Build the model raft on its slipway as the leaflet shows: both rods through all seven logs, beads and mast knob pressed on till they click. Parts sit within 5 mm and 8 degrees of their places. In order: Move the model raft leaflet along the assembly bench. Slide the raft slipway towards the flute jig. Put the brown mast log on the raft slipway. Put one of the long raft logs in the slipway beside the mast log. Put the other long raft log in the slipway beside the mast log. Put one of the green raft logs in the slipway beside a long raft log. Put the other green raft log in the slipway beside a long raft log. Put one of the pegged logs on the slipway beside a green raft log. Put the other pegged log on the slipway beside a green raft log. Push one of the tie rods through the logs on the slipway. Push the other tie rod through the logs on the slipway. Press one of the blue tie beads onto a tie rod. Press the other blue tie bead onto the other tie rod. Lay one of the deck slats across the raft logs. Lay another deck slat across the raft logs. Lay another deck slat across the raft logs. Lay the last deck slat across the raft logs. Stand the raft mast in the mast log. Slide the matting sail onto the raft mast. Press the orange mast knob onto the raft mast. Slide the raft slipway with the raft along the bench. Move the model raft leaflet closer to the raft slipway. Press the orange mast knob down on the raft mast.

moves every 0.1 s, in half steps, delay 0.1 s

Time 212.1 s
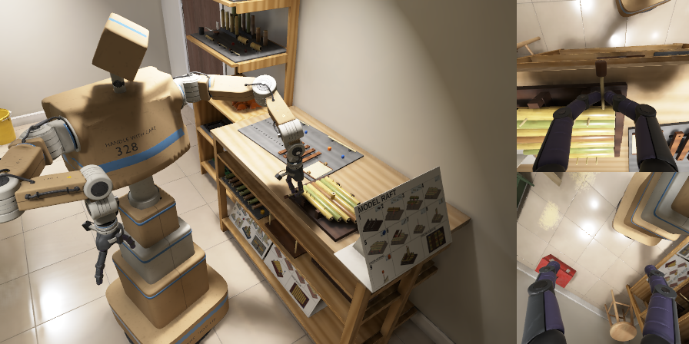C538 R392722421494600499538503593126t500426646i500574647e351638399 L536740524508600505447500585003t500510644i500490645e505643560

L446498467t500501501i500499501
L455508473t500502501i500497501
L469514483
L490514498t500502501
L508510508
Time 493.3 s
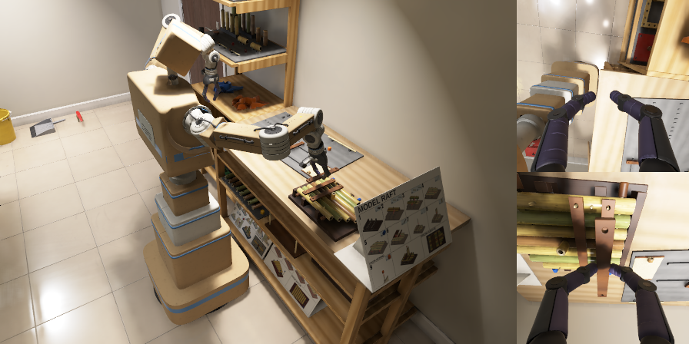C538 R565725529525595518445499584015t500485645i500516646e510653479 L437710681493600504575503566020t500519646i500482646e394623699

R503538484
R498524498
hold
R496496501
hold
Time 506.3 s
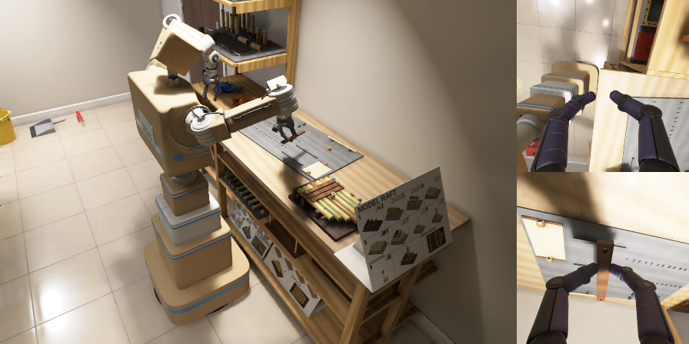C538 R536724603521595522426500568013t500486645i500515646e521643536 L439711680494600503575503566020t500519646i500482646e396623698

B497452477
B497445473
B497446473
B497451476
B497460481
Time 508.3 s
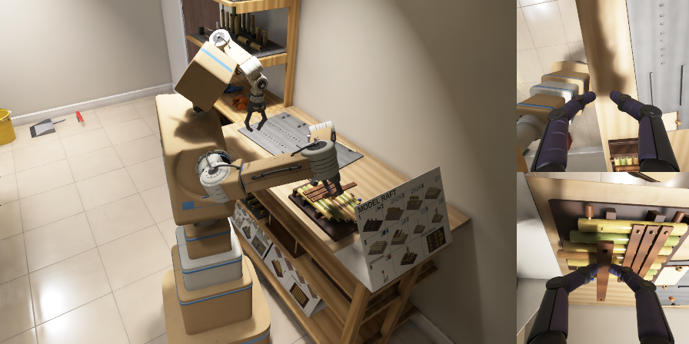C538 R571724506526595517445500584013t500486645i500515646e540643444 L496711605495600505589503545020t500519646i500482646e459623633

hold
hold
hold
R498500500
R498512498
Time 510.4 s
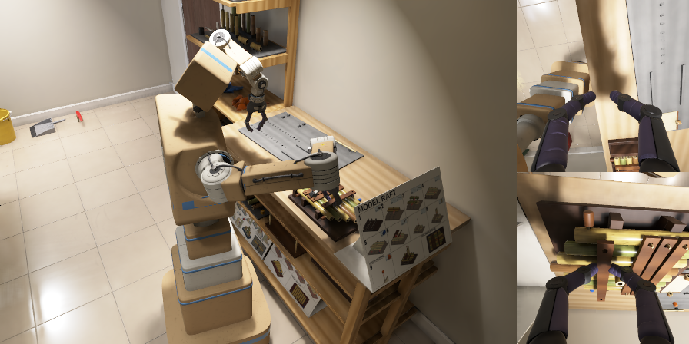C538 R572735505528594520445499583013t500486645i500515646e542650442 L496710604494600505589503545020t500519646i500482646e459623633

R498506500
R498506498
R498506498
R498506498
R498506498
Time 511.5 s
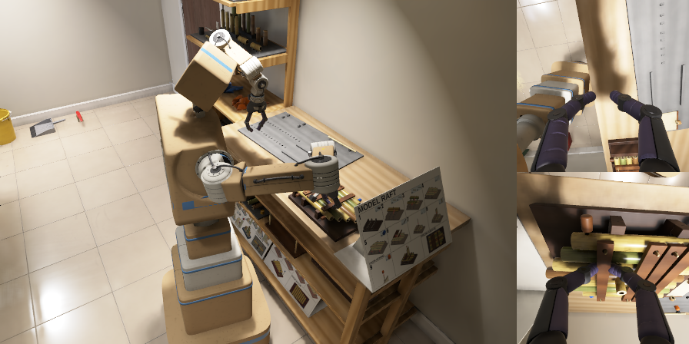C538 R572739505528594520445499583013t500486645i500515646e543653442 L496710604494600505589503545020t500519646i500482646e459623633

Rt500498500i500502500
Rt500497500i500504500
hold
hold
Rt500499500
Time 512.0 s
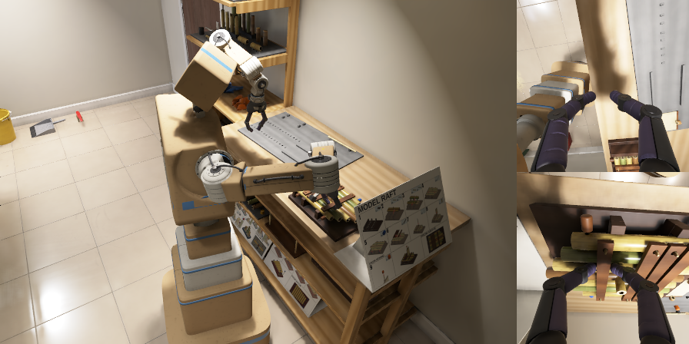C538 R572739505528594520445499583023t500480645i500520646e543653442 L496710604494600505589503545020t500519646i500482646e459623633

Rt500498500i500501500
Rt500498501i500501500
Rt500498501
R498490498i500501500
R498480498
R498468502t500499500
R499458510
R502446520
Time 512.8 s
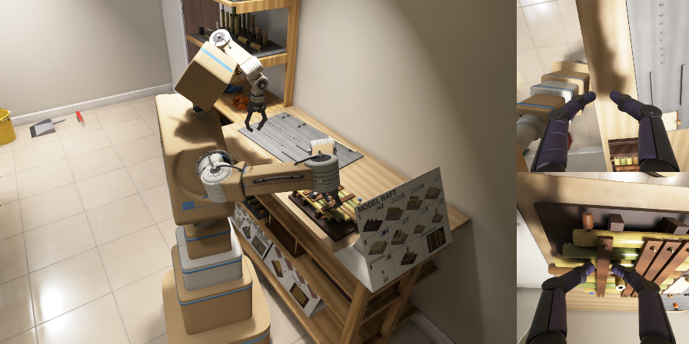C538 R572734505528594520445499583026t500479646i500521646e542649442 L496710604494600505589503545020t500519646i500482646e459623633

R504432526e490460527
R502434524e488458527
R502446520
R501468512
R500484504
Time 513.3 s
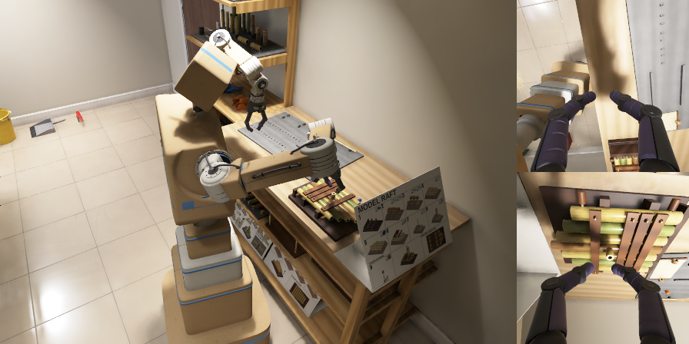C538 R573720511528594520445499583026t500478646i500521646e540641447 L496710605494600505589503545020t500519646i500482646e459623633

hold
hold
hold
B500500503
B499499510
R498498498 B497499520
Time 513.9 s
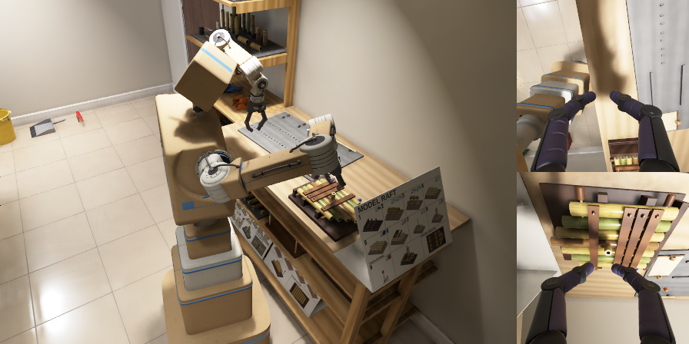C538 R573718513528594520444499583026t500478646i500521646e540640449 L496710605494600505589503546020t500519646i500482646e458623633

B496499530
B496499540
B495499549
B493498557
B492498565
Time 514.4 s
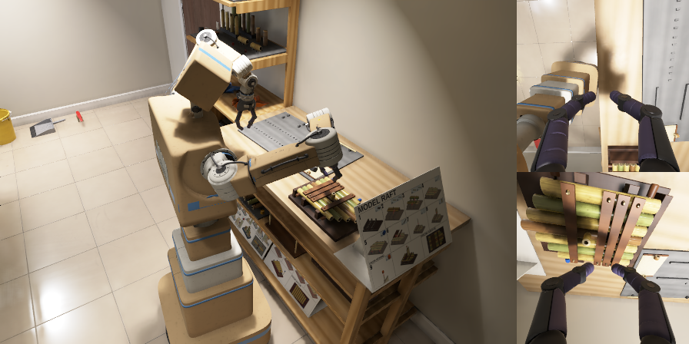C538 R571718527525594523435499576026t500478646i500521646e545640459 L482710609494600505583503556020t500519646i500482646e442623632

B492498571
B491498574
B491497578
B490497582
B490497583
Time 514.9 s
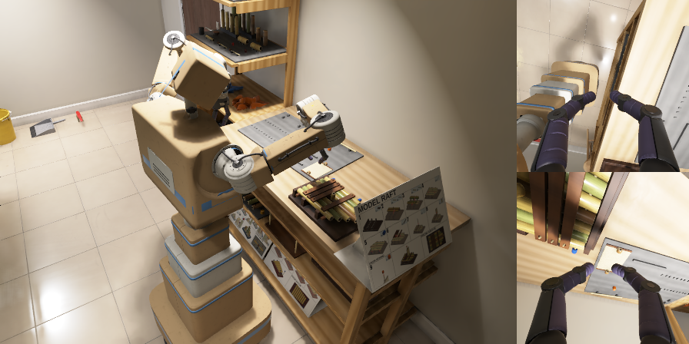C538 R556718560517594530415499553026t500478646i500521646e553640491 L448710613493600502563503578020t500519646i500482646e399623622

B491497580
B491498579
B491498574
B492498570
B492498566
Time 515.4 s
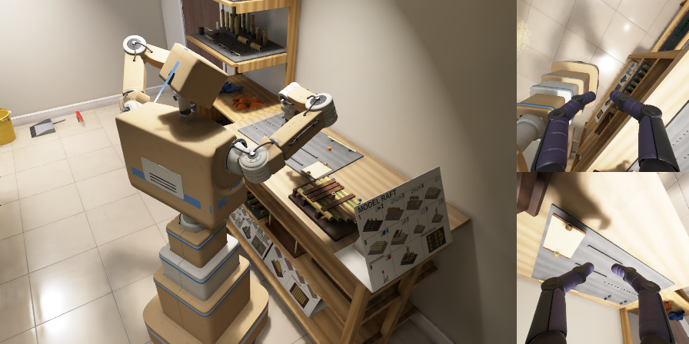C538 R534719588508594533404499526026t500478646i500521646e550640520 L415711607493600500538503593020t500519646i500482646e366623602

B493498558
B494498549
B495499541
B497499532
B498499522
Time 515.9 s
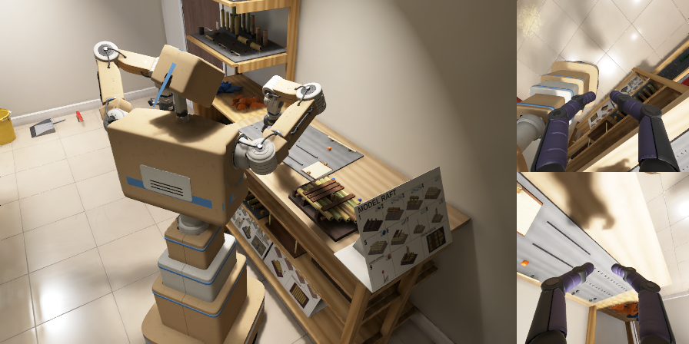C538 R515718601501594534400499508026t500478646i500521646e545640537 L394710598493600499519503598020t500519646i500482646e349623585

B499499511
B500499507
B501497515
B502493529
B503490543
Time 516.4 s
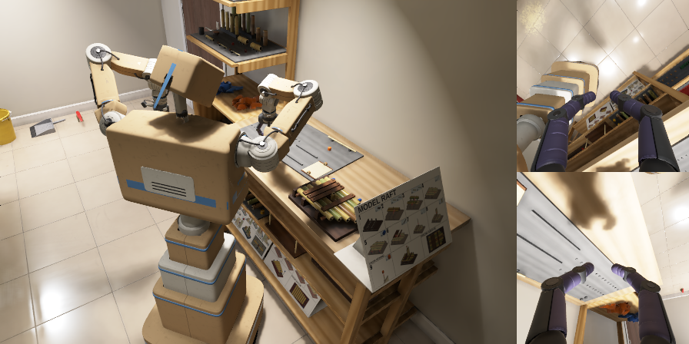C538 R510718605500594534400499503026t500478646i500521646e544640540 L390710595493600498515503599020t500519646i500482646e346623581

B503488554
B504485564
B505484570
B506483574
B506484573
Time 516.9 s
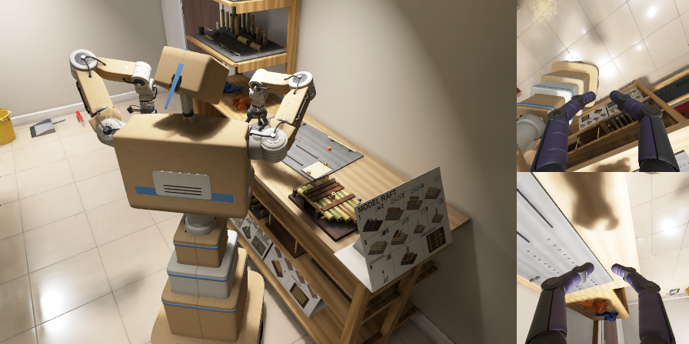C538 R494718618493594534402499482026t500478646i500521646e540640562 L379710584493600497494503600020t500519646i500482646e338623561

B505485569
B504486561
B503488550
B502491538
B501495523
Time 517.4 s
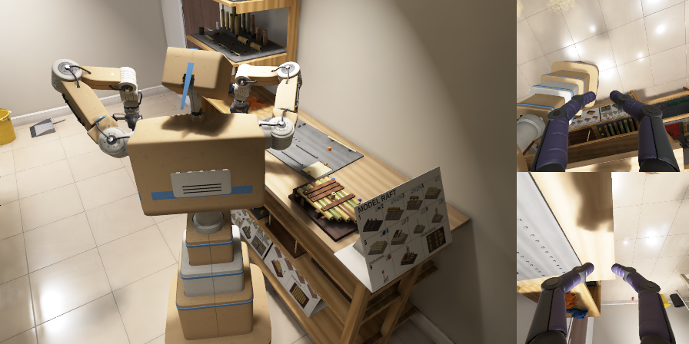C538 R472718629485594531409499459026t500478646i500521646e530640585 L368710568494600495470503595020t500519646i500482646e334623537

hold
B501500502
B501500502
B500499503
B500498505
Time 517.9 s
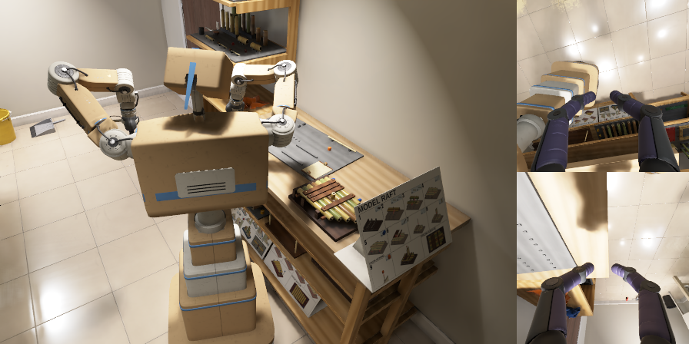C538 R468718631484594530411499455026t500478646i500521646e528640589 L366710565494600495466503594020t500519646i500482646e334623532

B500498507
B500498508
B501498510
B501498511
B501497512
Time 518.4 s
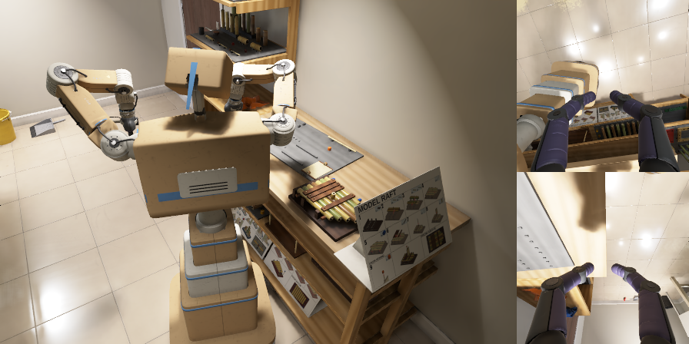C538 R465718631483594530412499452026t500478646i500521646e526640593 L366710563494600495463503593020t500519646i500482646e334623528

B501497513
B501497515
B501497516
B501496516
B501496517
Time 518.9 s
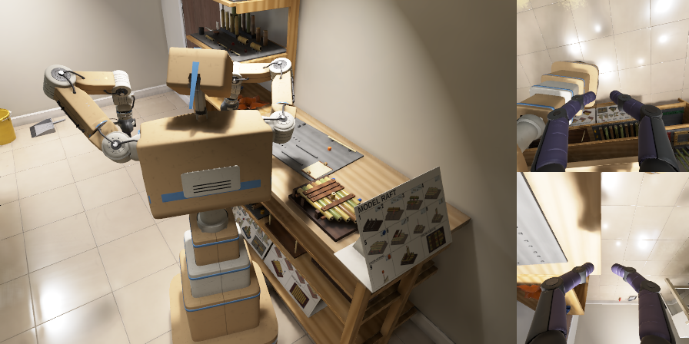C538 R460718633481594529414499448026t500478646i500521646e523640596 L364710560495600495459503591020t500519646i500482646e335623524

B501496517
B501496517
B501496518
B501496518
B501496517
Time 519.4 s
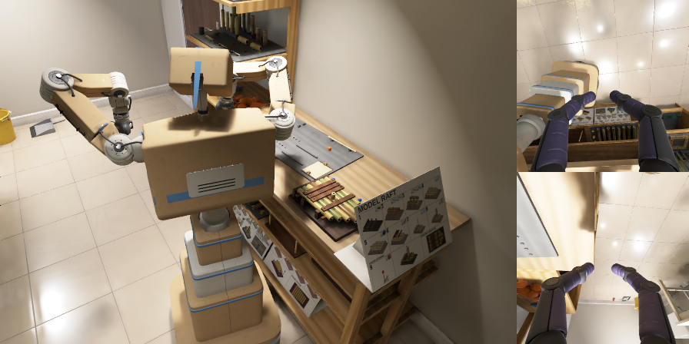C538 R454718634479594527418499443026t500478646i500521646e519640602 L363710555495600494453503588020t500519646i500482646e335623517

B501496518
B501496517
B501496517
B501496516
B501496516
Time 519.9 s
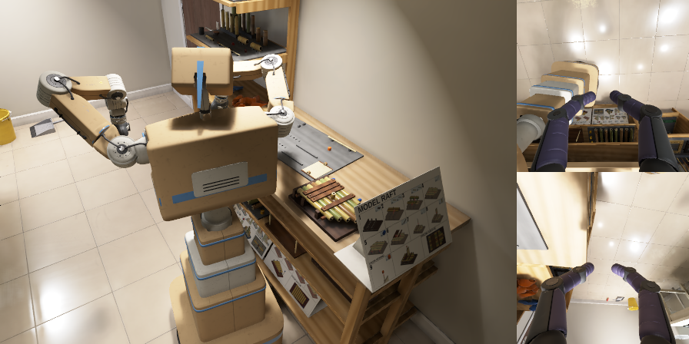C538 R447718635478594526422499438026t500478646i500521646e514640607 L361710550495600494447503585020t500519646i500482646e337623511

B501497515
B501497514
B501497513
B501497512
B500498510
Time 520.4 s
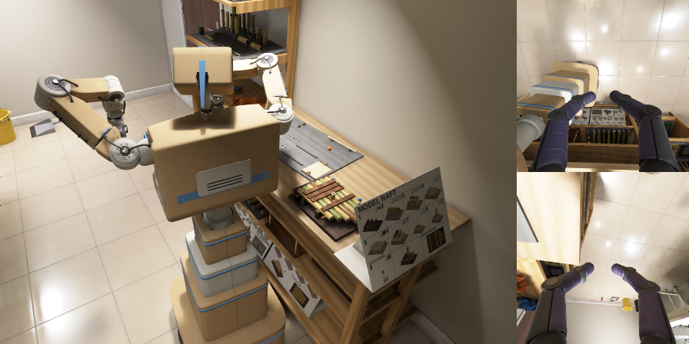C538 R441718635476594525425499433026t500478646i500521646e510640611 L361710546496600494443503582020t500519646i500482646e338623505

B500498509
B501498508
B501499506
B500499504
B500499503
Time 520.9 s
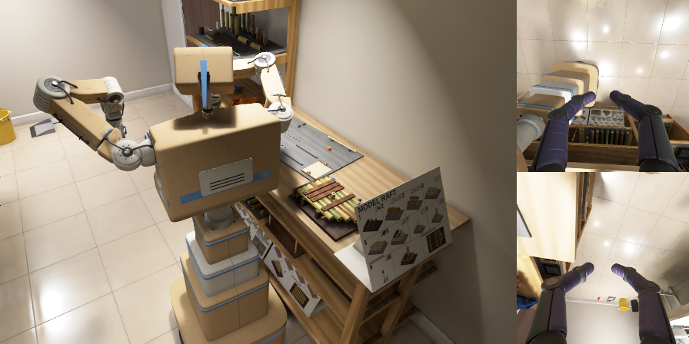C538 R438719635475594524428499431026t500478646i500521646e507640613 L360710543496600494440503580020t500519646i500482646e339623502

hold
hold
hold
hold
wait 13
R506498499500500502500t500501500i500499500
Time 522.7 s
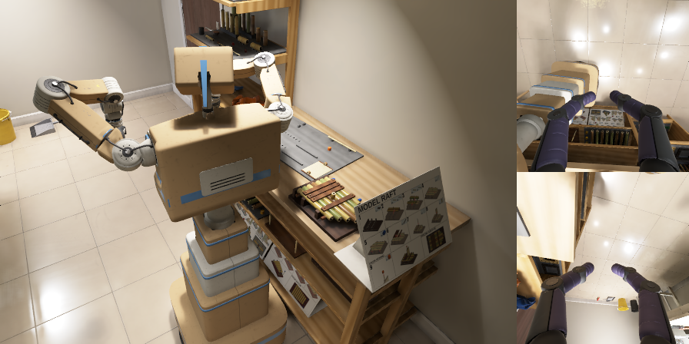C538 R438718635475594524428499431026t500478646i500521646e507640614 L360710543496600494440503580020t500519646i500482646e339623502

R526500502495500510500t500503499i500495499
R552502505490498517500t500513495i500481493
R584504507485498529500t500506499i500492498
R608508509481498536500t500515495i500479491
R620512510481494538500t500495503i500509504
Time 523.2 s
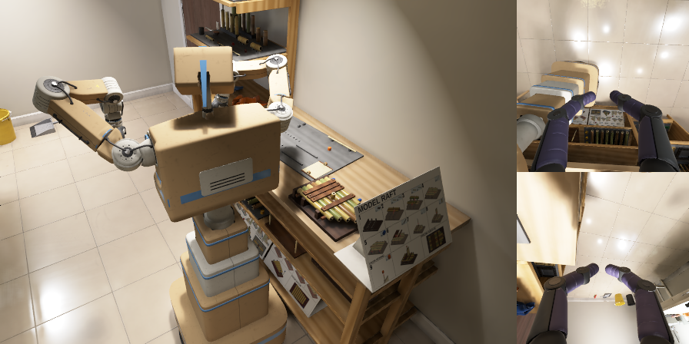C538 R447719636464592518429486431005t500487643i500509643e525645616 L360711543496600494440503580020t500519646i500482646e339623502

R622518509483492535500i500510504
R620522506487490531500
R620524508492488527500t500496501
R617526514496486524500
R617528516500486522500
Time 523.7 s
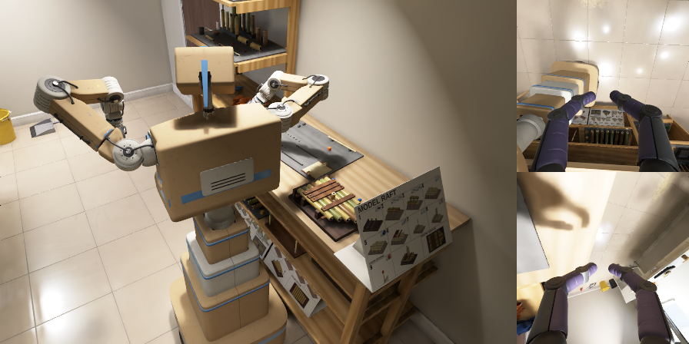C538 R481725638435576502445456429018t500482646i500517646e570663599 L361710543496600494440503580020t500519646i500482646e339623502

R617528518504488518500
R615522520509490515500
R615518522513494509500
R612514524516498505500
R615512522518502502500
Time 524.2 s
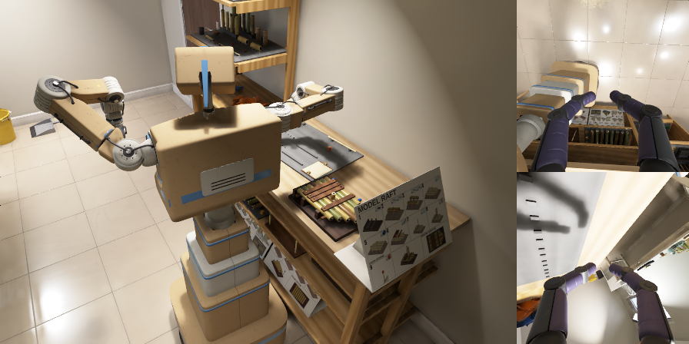C538 R513732644425566502458454421019t500482646i500517646e579667588 L361710543496600494440503580020t500519646i500482646e339623502

R615510520520504500500
R615506516521506494500
R611502514517508487500
R616502510518512483500
R614500508518514481500
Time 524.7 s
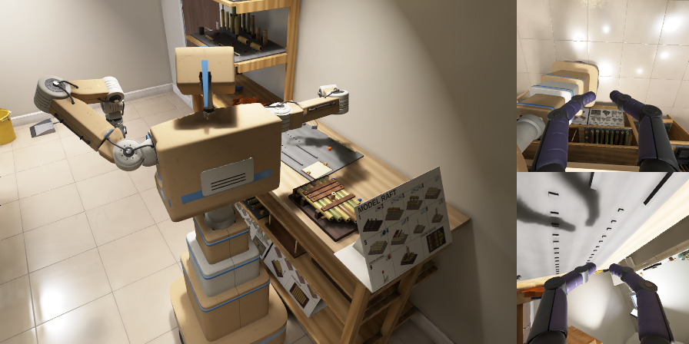C538 R541734649427567515454468417019t500482646i500517646e582667584 L361710543496600494440503580020t500519646i500482646e339623502

R614500502516516479500e510506483
R613500496514516477500
R611500488510518477500
R612500478506518474500
R611500472504520472500
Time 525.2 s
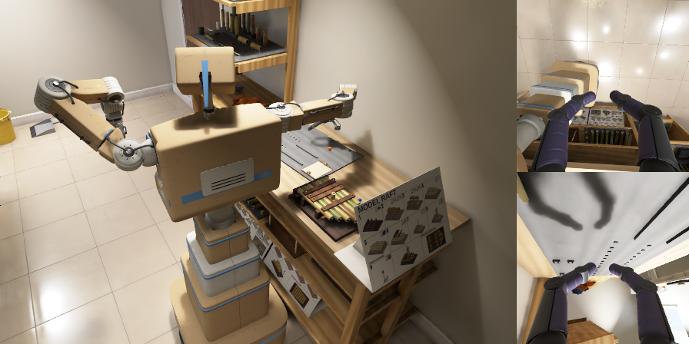C538 R573735649444575534438489422019t500482646i500517646e585668577 L361710543496600494440503580020t500519646i500482646e339623502

R609500469502522472500
R601500469502520474500
R591500472502518476500
R572500478502516480500
R549498486501512486500
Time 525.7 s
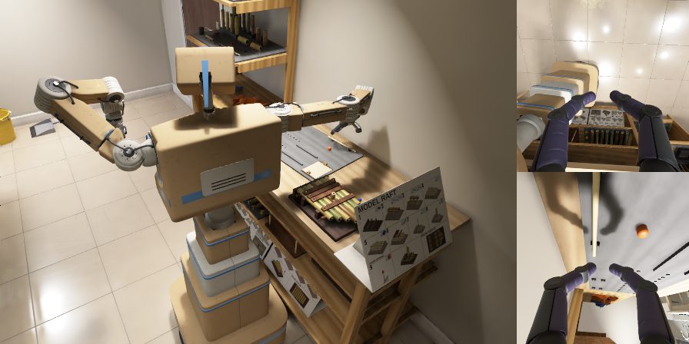C538 R602736642470584544425507435019t500482646i500517646e589667569 L361710543496600494440503580020t500519646i500482646e339623502

R525496492
hold
hold
R498496498
R498500498t500501500i500499500
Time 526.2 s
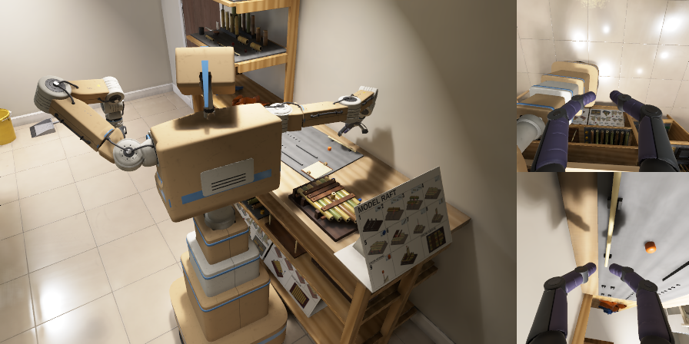C538 R609737640477586546422512439019t500482646i500517646e590666567 L361710543496600494440503580020t500519646i500482646e339623502

R498516498500500498500t500504499i500494498
R496532498t500501500i500499500
R496536496
R496534496i500503501
R498528496
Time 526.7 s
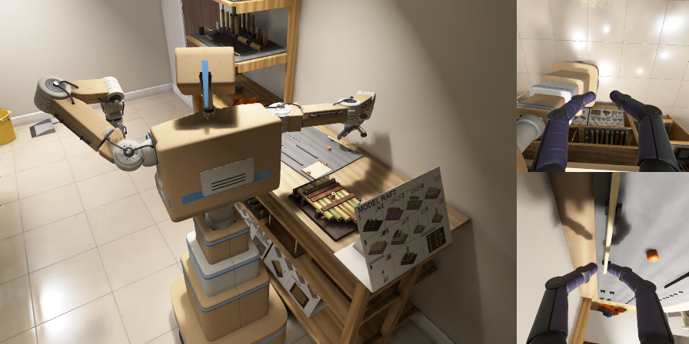C538 R609744640478586546422512439015t500483646i500515646e590669566 L361710543496600494440503580020t500519646i500482646e339623502

R498524496
R498522498
R500520498
R500510498
R498502496
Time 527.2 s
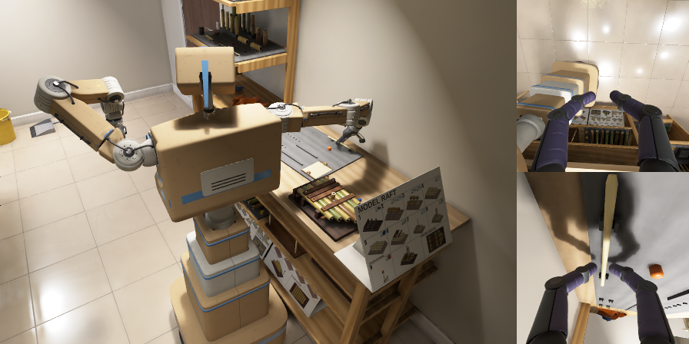C538 R608751640478586546422512439017t500483646i500517646e589672567 L361710543496600494440503580020t500519646i500482646e339623502

hold
Ri500501501
Rt500504500i500497501
hold
Rt500504500i500496500
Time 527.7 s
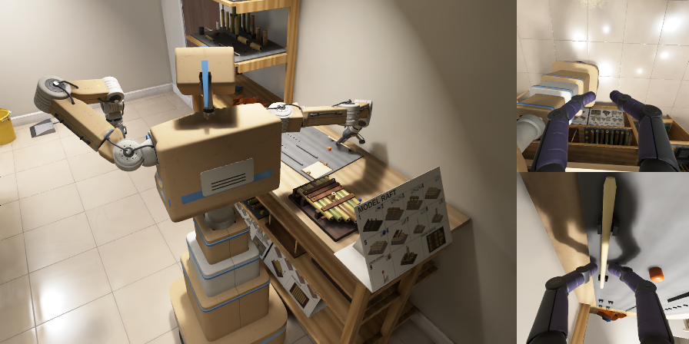C538 R608751640478586546422512439014t500485646i500515646e589672567 L361710543496600494440503580020t500519646i500482646e339623502

Rt500504500i500495500
Rt500504500i500495500
Rt500504500i500496500
Rt500504498i500493497
Rt500516492i500476487
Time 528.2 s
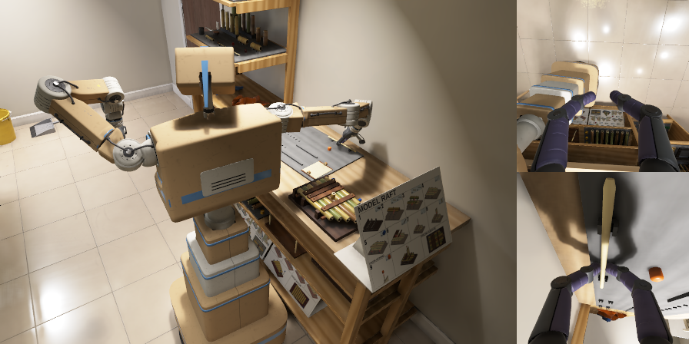C538 R608751639478586546422512439005t500490646i500511647e589672567 L361710543496600494440503580020t500519646i500482646e339623502

Rt500525484i500463474
Rt500522487i500467479
Rt500515492i500476487
Rt500511495i500481491
R500494498
R500486498
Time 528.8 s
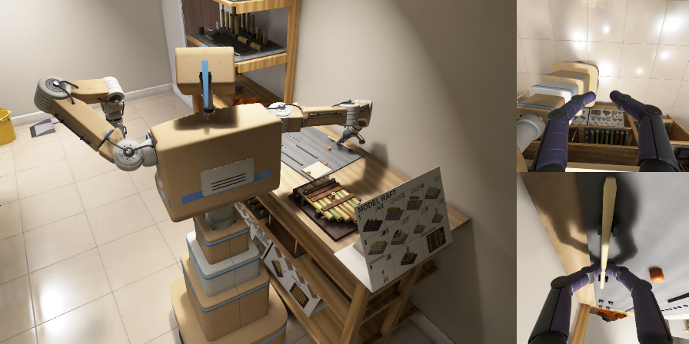C538 R608752640478586546422513439002t500491645i500510646e589672567 L361710543496600494440503580020t500519646i500482646e339623502

R500474498e500498504
R502460498t500515493i500476487e500494504
R500450498t500512494i500480490
R498436496498500500500t500515492i500476487
R496426498t500518491i500472484
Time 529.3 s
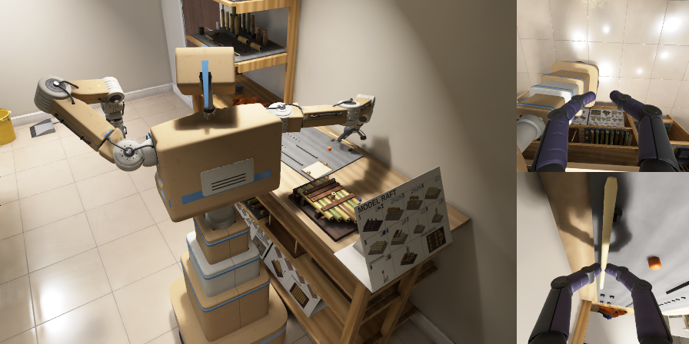C538 R609744640478586546422513439002t500491645i500509646e590670566 L361710543496600493440503580020t500519646i500482646e339623502

R496436498t500521488i500468480
R496450498t500523487i500465477
R498472498t500526484i500462473
R498488498t500527483i500461471
Rt500522487i500467478
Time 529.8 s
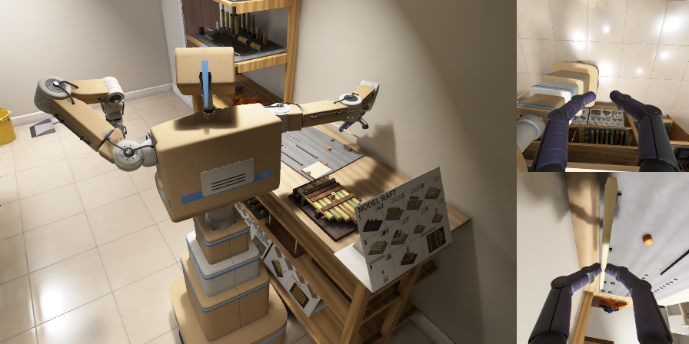C538 R609731640478586545422512439001t500491645i500509646e590665567 L361710543496600494440503580020t500519646i500482646e339623502

Rt500516492i500474485
Rt500511495i500481490
hold
R496496498
R496496496
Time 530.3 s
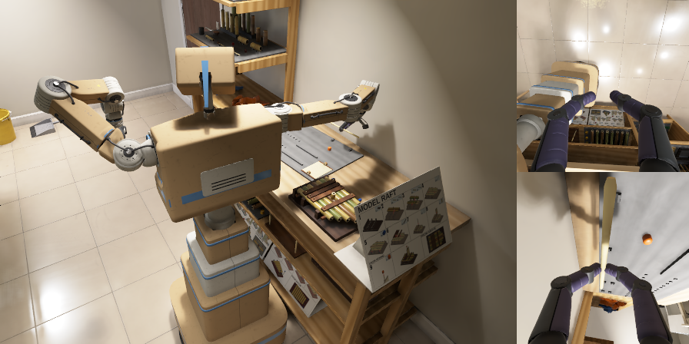C538 R608730640478586545422512439002t500491645i500509646e590665567 L361710543496600494440503580020t500519646i500482646e339623502

hold
R498496496
hold
hold
R487496509503490494500
R476498524503480486500
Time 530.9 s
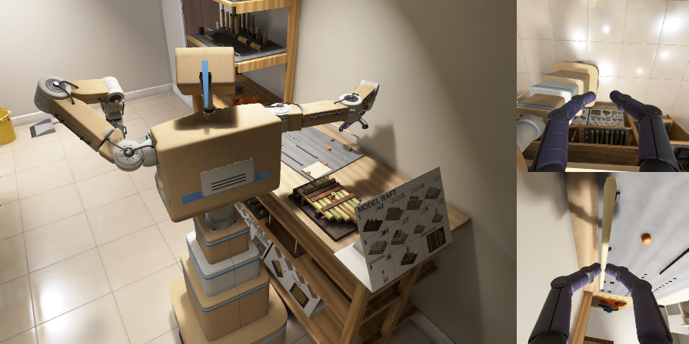C538 R608730639478586545422512439002t500491645i500509646e590665566 L361710543496600494440503580020t500519646i500482646e339623502

R463500537504472478500
R452500546504462472500
R447500550507458470500
R447502554507456468500
R445500553507456468500
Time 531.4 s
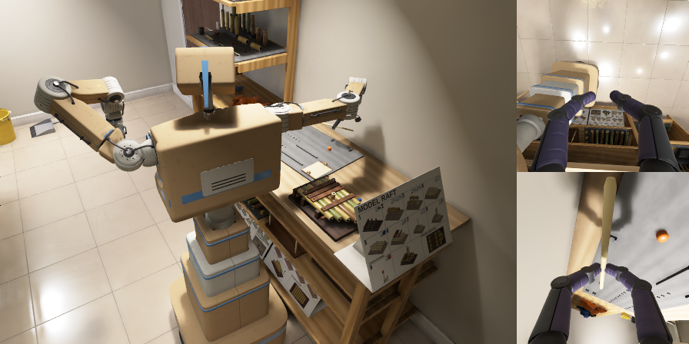C538 R598731650483589543446528420002t500491645i500509646e588664571 L361710543496600493440503580020t500519646i500482646e339623502

R443500553507456468500
R439498551509458471500
R434494548511456471500
R428490548513456469500
R426490546513458469500t500514493i500479489
